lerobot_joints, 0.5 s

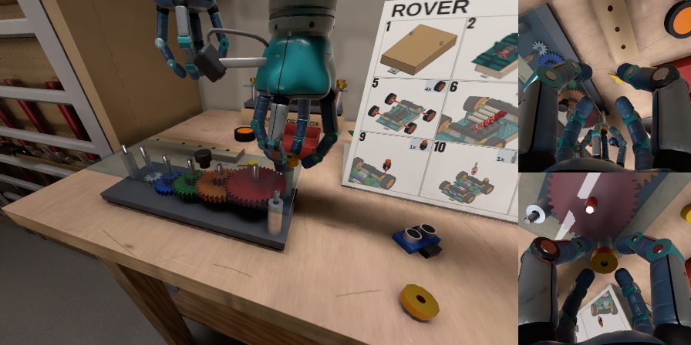R joints 85 3 -65 80 77 -99 94, 371 99 83, -1 -1 -100, 100 -6 -1, 35, tips 0 -24 123, 24 0 123, 0 24 124, -24 0 123. L joints 79 71 -60 112 -81 96 89, 426 284 173, 0 0 -100, 86 50 0, 36, tips 0 25 123, 24 0 123, 0 -25 123, -25 0 123. Torso joints 406. Base. Head 26 33. Camera 157 39 198, 75 37 -55, 44 -90 0
{"right_j1.pos": 84.7, "right_j2.pos": 3.0, "right_j3.pos": -64.6, "right_j4.pos": 79.6, "right_j5.pos": 77.4, "right_j6.pos": -98.7, "right_j7.pos": 93.5, "right_grip.pos": 28, "right_thumb_x.pos": 0.0, "right_thumb_y.pos": -24.3, "right_thumb_z.pos": 123.4, "right_index_x.pos": 23.9, "right_index_y.pos": 0.0, "right_index_z.pos": 123.3, "right_middle_x.pos": 0.0, "right_middle_y.pos": 23.9, "right_middle_z.pos": 123.5, "right_ring_x.pos": -24.0, "right_ring_y.pos": 0.0, "right_ring_z.pos": 122.9, "left_j1.pos": 78.5, "left_j2.pos": 71.2, "left_j3.pos": -60.5, "left_j4.pos": 112.0, "left_j5.pos": -81.1, "left_j6.pos": 95.7, "left_j7.pos": 88.9, "left_grip.pos": 29, "left_thumb_x.pos": 0.0, "left_thumb_y.pos": 24.8, "left_thumb_z.pos": 123.5, "left_index_x.pos": 24.4, "left_index_y.pos": 0.0, "left_index_z.pos": 123.2, "left_middle_x.pos": 0.0, "left_middle_y.pos": -24.8, "left_middle_z.pos": 123.2, "left_ring_x.pos": -24.7, "left_ring_y.pos": 0.0, "left_ring_z.pos": 123.0, "t1.pos": 405.8, "forward.pos": 0.0, "left.pos": 0.0, "turn_left.pos": 0.0, "pan.pos": 26.0, "tilt.pos": 33.1}

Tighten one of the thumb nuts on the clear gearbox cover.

{"right_j1.pos": 87.1, "right_j2.pos": 4.2, "right_j3.pos": -67.7, "right_j4.pos": 79.6, "right_j5.pos": 81.0, "right_j6.pos": -95.6, "right_j7.pos": 34.9, "right_grip.pos": 28, "right_thumb_x.pos": 0.0, "right_thumb_y.pos": -24.4, "right_thumb_z.pos": 123.3, "right_index_x.pos": 23.8, "right_index_y.pos": 0.0, "right_index_z.pos": 123.2, "right_middle_x.pos": 0.0, "right_middle_y.pos": 24.0, "right_middle_z.pos": 123.5, "right_ring_x.pos": -23.4, "right_ring_y.pos": 0.0, "right_ring_z.pos": 122.9, "left_j1.pos": 78.4, "left_j2.pos": 71.2, "left_j3.pos": -60.6, "left_j4.pos": 112.0, "left_j5.pos": -81.2, "left_j6.pos": 95.6, "left_j7.pos": 88.9, "left_grip.pos": 29, "left_thumb_x.pos": 0.0, "left_thumb_y.pos": 24.9, "left_thumb_z.pos": 123.5, "left_index_x.pos": 24.5, "left_index_y.pos": 0.0, "left_index_z.pos": 122.9, "left_middle_x.pos": 0.0, "left_middle_y.pos": -24.9, "left_middle_z.pos": 123.1, "left_ring_x.pos": -24.2, "left_ring_y.pos": 0.0, "left_ring_z.pos": 123.0, "t1.pos": 407.3, "forward.pos": 0.0, "left.pos": 0.0, "turn_left.pos": 0.0, "pan.pos": 26.0, "tilt.pos": 33.1}
